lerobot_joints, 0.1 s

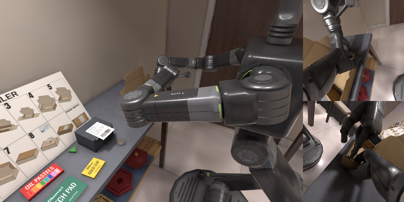R joints 55 38 -55 80 97 -75 -67, 479 -146 826, -1 7 -100, -10 99 7, 5, tips 16 39 123, 21 59 125, 3 58 125, -13 56 122, -27 56 109. L joints 76 16 -89 106 48 -67 49, 405 -89 869, -4 3 -100, -70 71 5, 0, tips 54 -74 95, 20 -110 123, 6 -40 64, -10 -38 59, -21 -38 54. Torso joints 284. Base. Camera 97 631 1364, 40 -74 -55, -88 -48 1
{"right_j1.pos": 54.5, "right_j2.pos": 37.6, "right_j3.pos": -55.1, "right_j4.pos": 80.3, "right_j5.pos": 96.9, "right_j6.pos": -75.2, "right_j7.pos": -67.1, "right_grip.pos": 5, "right_thumb_x.pos": 15.5, "right_thumb_y.pos": 38.8, "right_thumb_z.pos": 123.4, "right_index_x.pos": 20.8, "right_index_y.pos": 58.9, "right_index_z.pos": 125.2, "right_middle_x.pos": 3.4, "right_middle_y.pos": 58.0, "right_middle_z.pos": 125.2, "right_ring_x.pos": -12.7, "right_ring_y.pos": 56.3, "right_ring_z.pos": 121.5, "right_little_x.pos": -27.1, "right_little_y.pos": 56.0, "right_little_z.pos": 108.9, "left_j1.pos": 75.6, "left_j2.pos": 15.7, "left_j3.pos": -88.9, "left_j4.pos": 105.6, "left_j5.pos": 48.5, "left_j6.pos": -66.9, "left_j7.pos": 49.0, "left_grip.pos": 0, "left_thumb_x.pos": 54.4, "left_thumb_y.pos": -73.7, "left_thumb_z.pos": 95.3, "left_index_x.pos": 19.9, "left_index_y.pos": -109.6, "left_index_z.pos": 122.6, "left_middle_x.pos": 5.6, "left_middle_y.pos": -39.8, "left_middle_z.pos": 64.3, "left_ring_x.pos": -9.6, "left_ring_y.pos": -37.7, "left_ring_z.pos": 58.7, "left_little_x.pos": -21.2, "left_little_y.pos": -37.8, "left_little_z.pos": 54.4, "t1.pos": 284.4, "forward.pos": 0.0, "left.pos": 0.0, "turn_left.pos": 0.0}

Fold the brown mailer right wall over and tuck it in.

{"right_j1.pos": 54.5, "right_j2.pos": 37.7, "right_j3.pos": -55.1, "right_j4.pos": 80.5, "right_j5.pos": 97.0, "right_j6.pos": -75.3, "right_j7.pos": -66.8, "right_grip.pos": 7, "right_thumb_x.pos": 15.5, "right_thumb_y.pos": 38.4, "right_thumb_z.pos": 123.2, "right_index_x.pos": 20.2, "right_index_y.pos": 60.5, "right_index_z.pos": 125.2, "right_middle_x.pos": 3.5, "right_middle_y.pos": 58.9, "right_middle_z.pos": 125.2, "right_ring_x.pos": -12.5, "right_ring_y.pos": 57.1, "right_ring_z.pos": 121.5, "right_little_x.pos": -27.2, "right_little_y.pos": 57.6, "right_little_z.pos": 108.9, "left_j1.pos": 75.7, "left_j2.pos": 15.0, "left_j3.pos": -89.3, "left_j4.pos": 104.2, "left_j5.pos": 49.8, "left_j6.pos": -67.8, "left_j7.pos": 48.4, "left_grip.pos": 0, "left_thumb_x.pos": 55.3, "left_thumb_y.pos": -73.7, "left_thumb_z.pos": 94.6, "left_index_x.pos": 19.1, "left_index_y.pos": -106.5, "left_index_z.pos": 123.8, "left_middle_x.pos": 5.6, "left_middle_y.pos": -39.8, "left_middle_z.pos": 64.2, "left_ring_x.pos": -9.5, "left_ring_y.pos": -37.6, "left_ring_z.pos": 59.0, "left_little_x.pos": -21.1, "left_little_y.pos": -38.2, "left_little_z.pos": 54.6, "t1.pos": 284.0, "forward.pos": 0.0, "left.pos": 0.1, "turn_left.pos": 0.0}
